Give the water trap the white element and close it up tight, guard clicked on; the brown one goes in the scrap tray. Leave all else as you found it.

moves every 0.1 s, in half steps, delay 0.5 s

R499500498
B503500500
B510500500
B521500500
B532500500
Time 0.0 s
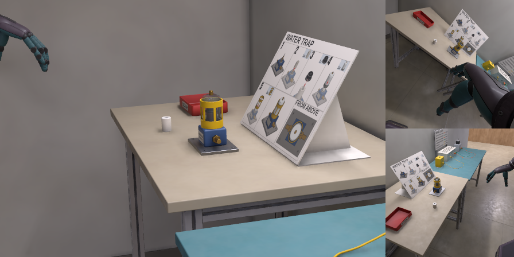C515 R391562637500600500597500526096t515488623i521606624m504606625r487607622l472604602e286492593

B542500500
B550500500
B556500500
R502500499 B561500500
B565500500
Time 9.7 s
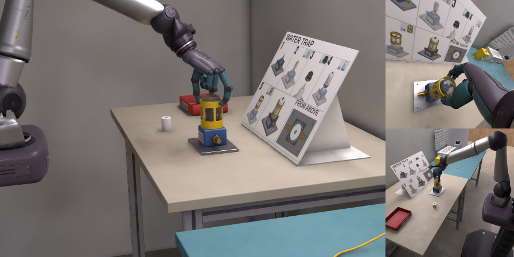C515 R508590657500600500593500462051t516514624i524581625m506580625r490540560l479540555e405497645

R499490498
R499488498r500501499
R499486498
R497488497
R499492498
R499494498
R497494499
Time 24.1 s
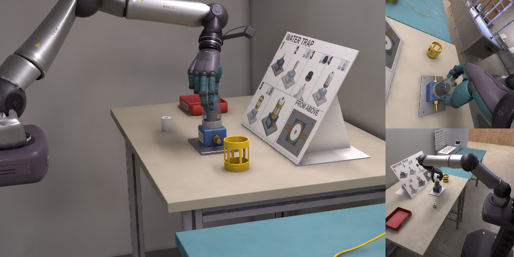C515 R508592657500600499474499404048t515515624i524581626m506576626r490540566l478539559e426524675

Rt502528494i499486497m499486496r500500497l501500497
Rt503539488i498481494m499481493
R497498499500498500500t503537489r500500497
R497498499500488500500t503537488i498479495m500480494r500500497l501501498
R497498499500476500500i498479495r500500497l501501498e479490506
R497498497502466499500t502537488m500481494r500500497l500500498
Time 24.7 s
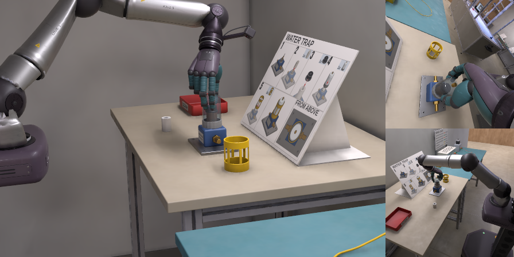C515 R508592657500600499473499404044t515516624i524575626m506575625r490540566l478539559e427524675

R499498498500458500500t499537488r500500497l500500498
R501498497500450500500
R504498499500444500500t495538487m501483494r500501497l500501498
R502498499500440500500
R502498499499436498500t494538487l500501498
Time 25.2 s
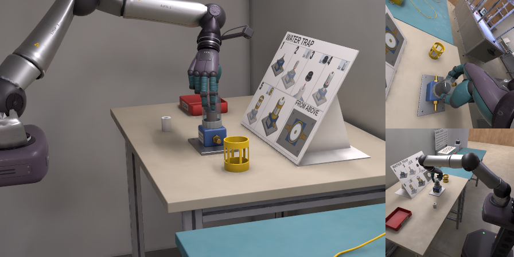C515 R508592657500600500482500402041t519518624i524574625m506574625r490540561l479540555e425523675

R500498500499434498500
R499498498501432497500r499501499l500501499
R497498497500434500500
R497498497500436500500t504537488i497481495m499480493
R497498497500438500500r500502499
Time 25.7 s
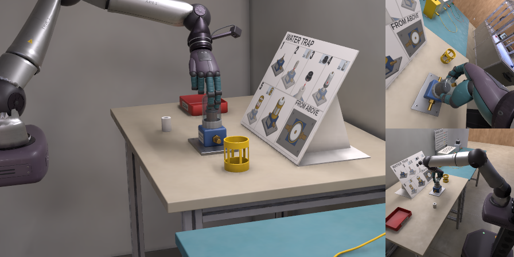C515 R508592657499600500521500402041t518518624i524574625m506574625r491541557l479541552e417516674

R496498495502442499500
R498498494502446499500
R498498494500452500500t505537488
R498498494500458500500
R498498494500466500500
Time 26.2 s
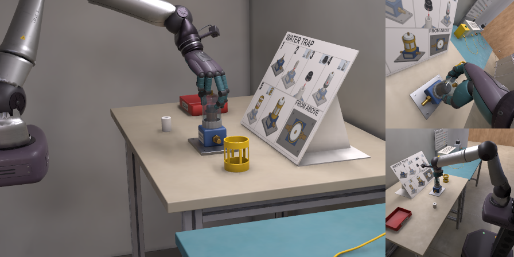C515 R509592657500600499566500425041t512518624i524573625m507575625r490542556l478542551e408506666

R498498494500478500500
hold
hold
hold
R499498496502488499500t504538487
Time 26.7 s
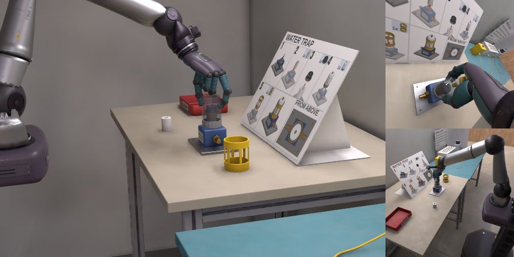C515 R509592657500600500590500456041t514518624i524573625m506575625r490543556l478542551e404500655

R499498496502476499500
R499498496500464500500
R500498496500460500500
R500498496500454500500
R500498496500450500500
R499498496500446500500
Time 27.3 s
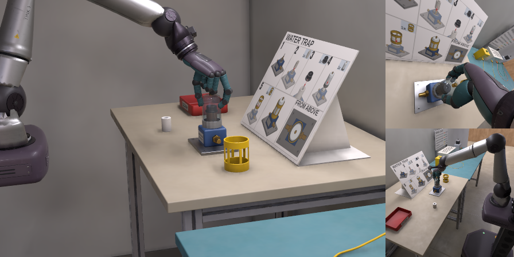C515 R508592657500600500593500464041t514518624i524573625m506574625r490543556l478542551e404499652

R499498496502442499500
R499498496502438499500
R500498496502436499500
R500496496500432500500
R500496496502430499500
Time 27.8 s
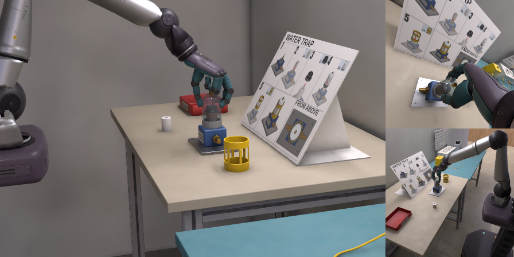C515 R508592657500600500600500495041t515518624i524573625m506574625r490543556l478542551e405496641

R500496496502426499500
R500496496502426499500
R501496497502424499500
R501494497503424501500
R501494497503424501500
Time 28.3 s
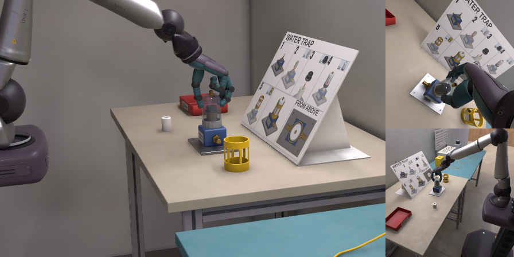C515 R508592657500600499591501541041t516518624i524573625m506574625r490543556l478542551e410496626

R501494497502426499500
R501494497502426499500
R501494497500428500500
R501494497500430500500
R501494497500432500500
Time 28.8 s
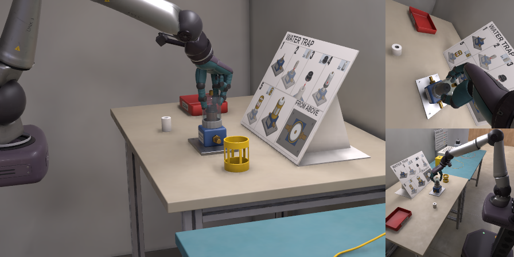C515 R508592657500600499554501584041t516518624i524573625m506574625r490543556l478542551e419500614

R501494497500434500500
R501494497500438500500
R501494497500442500500
R502494499500446500500
R502494499500450500500t500538487i498480494
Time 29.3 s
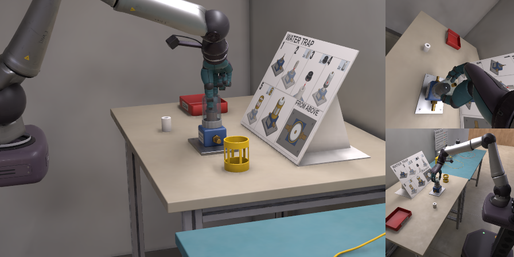C515 R508592657500600500501500600041t517518624i524574626m506574625r490543556l478542551e432509608

R502494499500454500500
R501492497500458500500
R500492500500464500500
R500492500500476500500
hold
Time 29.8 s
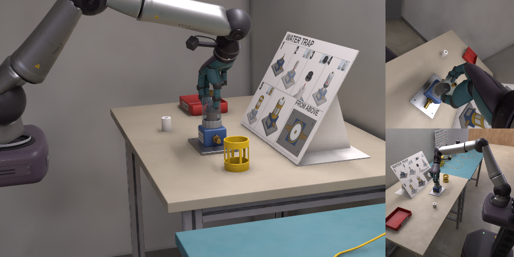C515 R508592657500600500455500589041t517518624i524574626m506574625r490543556l478542551e443518608

hold
hold
R502496499t500520496i498490498m500490497
R502498499t501500500i500500501m500499500
Rt500498500i500502500m500502500
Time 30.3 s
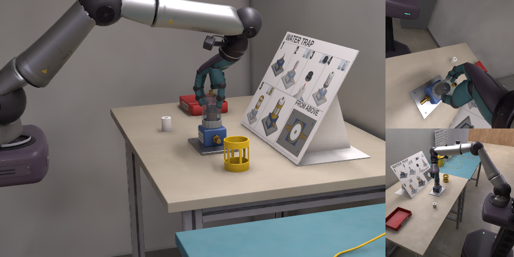C515 R508592657500600500431500572041t516518624i525574625m506574625r490543556l478542551e449523611

Rt500496500i500504500m500504500
Rt499490499i500509499m500509499r500499502l500499501
Ri499511499m500511499r500496503l501497503
Rt499494500i499506500m500506500r500499505l500499504
Rt499499500i499501500m500501500r500499503l500499503
Rm500498500r500501505l500501504
Rt500502500r500499505l501499504
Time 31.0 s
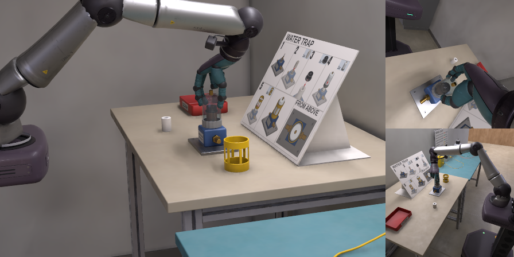C515 R508592657500600500430500571047t517516624i525577626m507578626r490543556l478542551e449524611

Rl501499504
Rr500500502
Rr500500501
Rr500500501
hold
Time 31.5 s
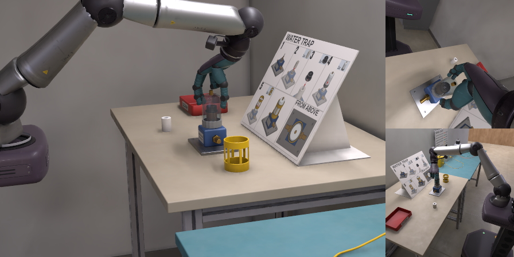C515 R509592657500600500430500571062t515508624i524585625m507585625r490541561l478540555e449524611

R497500499500502500500
R497500499500518500500
R497500499500536500500
R497498499500552500500
R497496499502562499500
R497498499502570499500
R497498499500576500500e440446495
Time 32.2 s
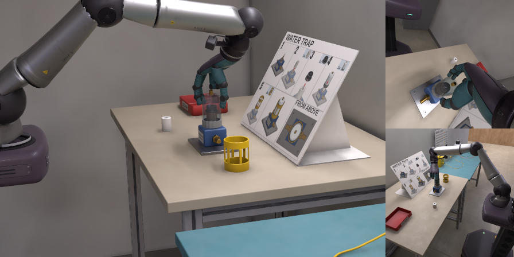C515 R508592657500600500430500572061t515509624i524585625m507585625r490540566l479539559e449524611

R497498499500582500500
R497498499499588498500
R497498499499594498500
R497498497499598498500
R499498498501602497500
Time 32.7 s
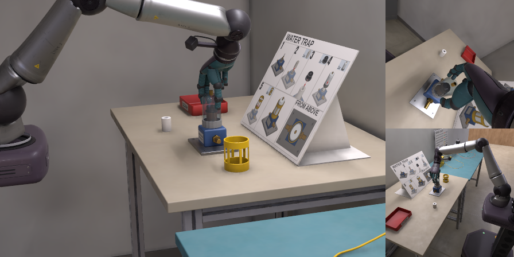C515 R508592657499600500468500595061t515509624i524585625m507585625r490540566l479539559e441517607

R499500498501604497500
R497498499499600498500
R497498499499596498500
R498498501499588498500
R498498501499582498500
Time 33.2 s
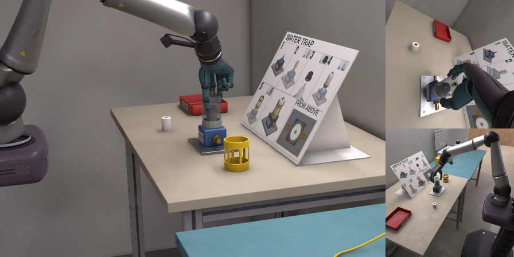C515 R508592657499600500538501592061t515509624i524585625m507585625r490540566l479539559e425504611

R499496503500576500500
R499496503498574501500
R498498501497576499500
R500498500497578499500
R500496500497586499500
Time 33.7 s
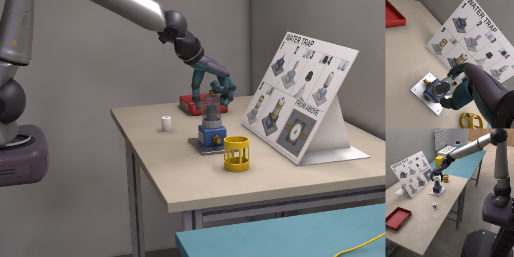C515 R508592657499600500591500541061t515509624i524585625m507585625r490540566l479539559e411496624

R501496497496596500500
R499496498496604500500
R499496498496604500500
R500496500496600501500
R500498500496596501500
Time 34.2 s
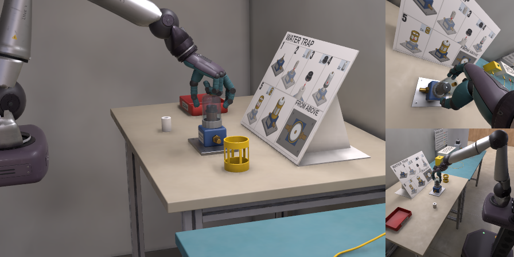C515 R508592657499600502598501482061t515509624i524585625m507585625r490540566l479539559e405496642

R498500501496592501500
R498500501498586501500
R497498499499578503500
R497498499499572503500
R497498499499564503500
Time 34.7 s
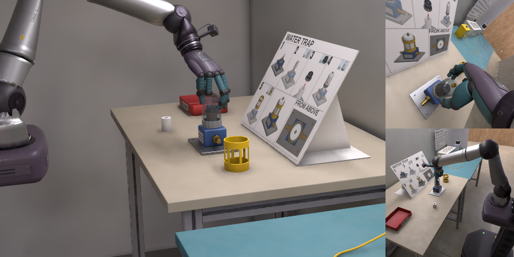C515 R509592657500600501557501418061t515509624i524585625m507585625r490540566l479539559e408505663

R499500498501558502500
R499500498501542502500
hold
R497498499500508500500
hold
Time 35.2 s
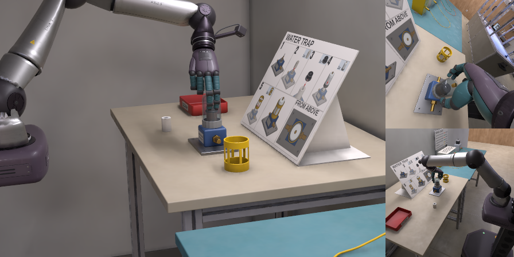C515 R509592657501600500497500400061t515509624i524585625m507585625r490540566l479539559e419518674

hold
Rt500502500i500499500m500499500
Rt500506500i500495500m500495500
hold
Rt500505500i500495500m500495500
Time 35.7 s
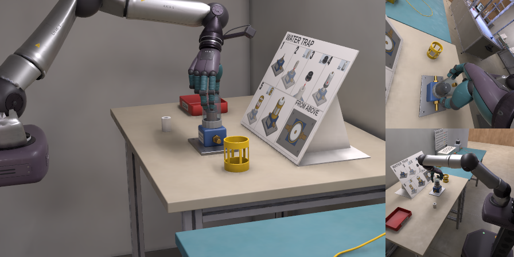C515 R509592657500600500473500404061t515509624i524585625m507585625r490540566l479539559e426524675

Rt500504500i500495500m500495500
Rt500504500i500495500m500495500
Ri500495500m500495500
Rt500499500i500495500m500501500
Rt500508499m500496499
Rt501523495i499490498m499490497r500500497l500501498
Rt503536490i498484496m499483495l501500497
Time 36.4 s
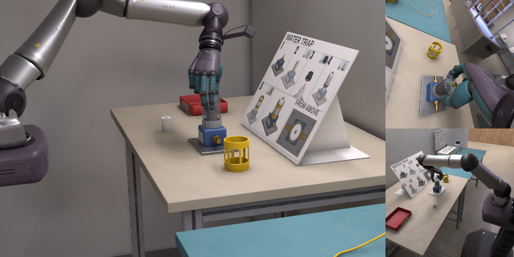C515 R509592657500600500474500404048t515515624i524579625m507579625r490540566l479539559e426524675

Rt503537488i498482495m499482494r500500497
Rt503537488i498480495m500481494r500500497l501500498
Rr500500497l500500498
Rl500500498
Rt503537487r500500497l500500498
hold
R499498498500492500500r500501497l500501498
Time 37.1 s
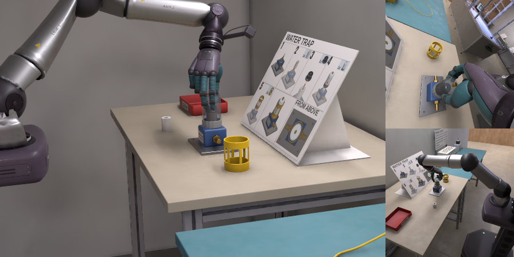C515 R509592657500600500474500404041t516519624i524575625m506576625r490540563l479539557e427524675

R499498498500480500500
R497498499500468500500
R497498499500462500500t502537487m499481494r499501499l500501499
R499498498500456500500
R499498496500450500500
R499498496500444500500r500501499l500501499
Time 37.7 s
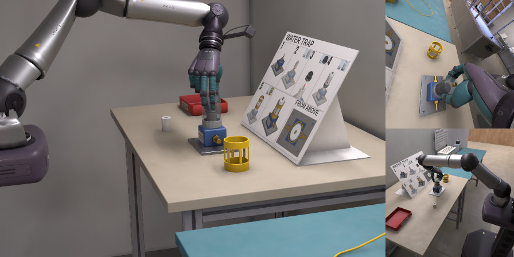C515 R509592657500600500474500403041t516519624i524574625m507576625r491540559l479539553e426524675

R499498496500442500500
R499498496499438498500
R498496494499434498500
R498496494499432498500
R499496496500430500500
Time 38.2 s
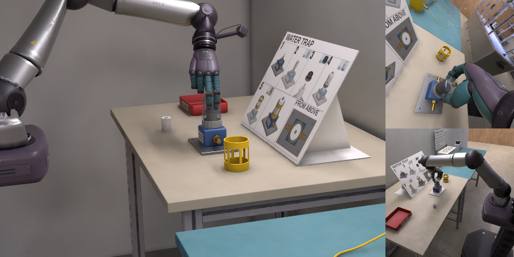C515 R509592657500600500504500400041t515519624i524574625m506576625r490542557l478541552e419518674

R499496496500430500500
R499496496500430500500
R498496494501430497500
R498496494501430497500
R500496494502432499500
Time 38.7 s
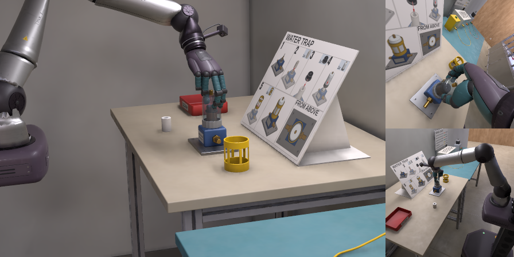C515 R509592657500600500551500414041t516519624i524574625m506575625r490542556l478542551e410508667

R500496494500436500500
R500496494500440500500
R500496494500442500500
R500496496502446499500
R500496496502452499500
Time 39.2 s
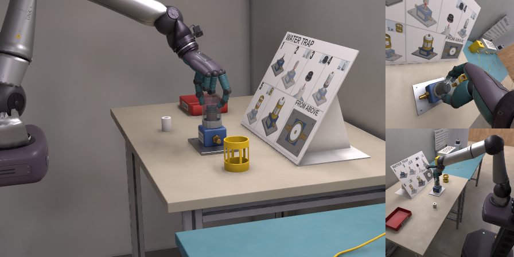C515 R508592657500600500589500453041t516519624i524574625m506575625r490542556l478542551e404500654

R500494496502458499500
R500494496502462499500
R500494496502472499500
hold
hold
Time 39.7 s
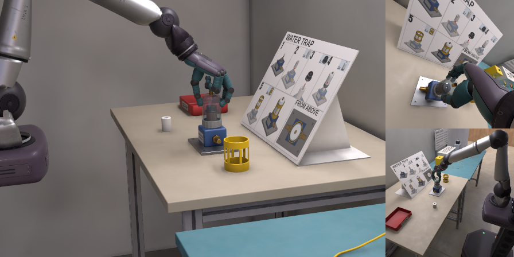C515 R508591657499600499600501499041t516519624i524574625m506575625r490542556l478542551e405496640

hold
R502494495502498499500
R502494495502488499500
R502494495500476500500
R502494495500466500500
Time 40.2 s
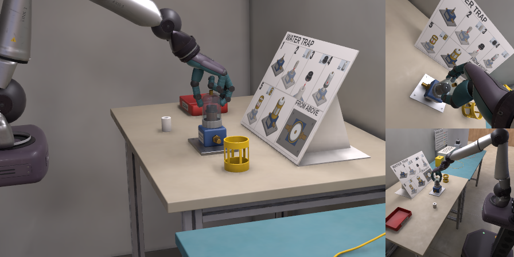C515 R508591657500600499597500525041t516519624i524574625m506575625r490542556l478542551e407495631

R502494495502460499500
R502494495502454499500
R502494495502450499500
R503494497502444499500
R503494497503440501500
